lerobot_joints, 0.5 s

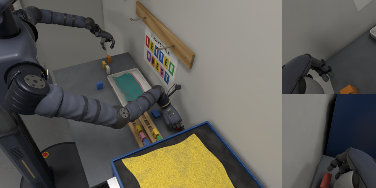R joints 53 11 -67 46 9 -83 144, 691 -235 56, 45 -3 -89, -7 -100 0, 29, tips 15 16 125, 15 77 126, 6 43 75, -10 40 66, -22 39 59. L joints 17 71 -33 92 56 -41 24, 522 475 121, 0 0 -100, -100 -5 0, 32, tips 15 -23 124, 24 -71 125, 6 -71 126, -10 -40 66, -21 -39 59. Torso joints 745. Base. Camera 179 -794 1011, 30 63 -72, 92 -40 4
{"right_j1.pos": 53.1, "right_j2.pos": 10.7, "right_j3.pos": -66.7, "right_j4.pos": 45.5, "right_j5.pos": 8.9, "right_j6.pos": -82.8, "right_j7.pos": 144.2, "right_grip.pos": 31, "right_thumb_x.pos": 14.9, "right_thumb_y.pos": 16.0, "right_thumb_z.pos": 124.9, "right_index_x.pos": 15.3, "right_index_y.pos": 77.4, "right_index_z.pos": 125.8, "right_middle_x.pos": 6.2, "right_middle_y.pos": 43.5, "right_middle_z.pos": 74.7, "right_ring_x.pos": -9.9, "right_ring_y.pos": 39.8, "right_ring_z.pos": 66.3, "right_little_x.pos": -21.5, "right_little_y.pos": 39.4, "right_little_z.pos": 59.3, "left_j1.pos": 16.7, "left_j2.pos": 70.9, "left_j3.pos": -33.0, "left_j4.pos": 92.3, "left_j5.pos": 56.0, "left_j6.pos": -41.1, "left_j7.pos": 24.0, "left_grip.pos": 34, "left_thumb_x.pos": 15.0, "left_thumb_y.pos": -23.3, "left_thumb_z.pos": 124.4, "left_index_x.pos": 23.8, "left_index_y.pos": -70.7, "left_index_z.pos": 125.5, "left_middle_x.pos": 6.4, "left_middle_y.pos": -70.7, "left_middle_z.pos": 125.6, "left_ring_x.pos": -9.7, "left_ring_y.pos": -39.9, "left_ring_z.pos": 65.7, "left_little_x.pos": -21.0, "left_little_y.pos": -39.0, "left_little_z.pos": 59.4, "t1.pos": 744.8, "forward.pos": 0.0, "left.pos": 0.0, "turn_left.pos": 0.0}

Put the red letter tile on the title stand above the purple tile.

{"right_j1.pos": 52.6, "right_j2.pos": 9.1, "right_j3.pos": -66.7, "right_j4.pos": 41.9, "right_j5.pos": 8.3, "right_j6.pos": -80.6, "right_j7.pos": 145.0, "right_grip.pos": 31, "right_thumb_x.pos": 15.0, "right_thumb_y.pos": 15.7, "right_thumb_z.pos": 124.9, "right_index_x.pos": 15.3, "right_index_y.pos": 77.5, "right_index_z.pos": 125.9, "right_middle_x.pos": 6.2, "right_middle_y.pos": 43.5, "right_middle_z.pos": 74.8, "right_ring_x.pos": -9.9, "right_ring_y.pos": 39.9, "right_ring_z.pos": 66.6, "right_little_x.pos": -21.3, "right_little_y.pos": 39.4, "right_little_z.pos": 59.3, "left_j1.pos": 16.7, "left_j2.pos": 70.9, "left_j3.pos": -33.0, "left_j4.pos": 92.4, "left_j5.pos": 56.0, "left_j6.pos": -41.1, "left_j7.pos": 24.0, "left_grip.pos": 33, "left_thumb_x.pos": 15.1, "left_thumb_y.pos": -23.3, "left_thumb_z.pos": 124.4, "left_index_x.pos": 23.8, "left_index_y.pos": -70.5, "left_index_z.pos": 125.1, "left_middle_x.pos": 6.4, "left_middle_y.pos": -70.8, "left_middle_z.pos": 125.6, "left_ring_x.pos": -9.8, "left_ring_y.pos": -40.0, "left_ring_z.pos": 65.4, "left_little_x.pos": -20.8, "left_little_y.pos": -39.0, "left_little_z.pos": 59.5, "t1.pos": 744.8, "forward.pos": 0.1, "left.pos": 0.0, "turn_left.pos": 0.0}
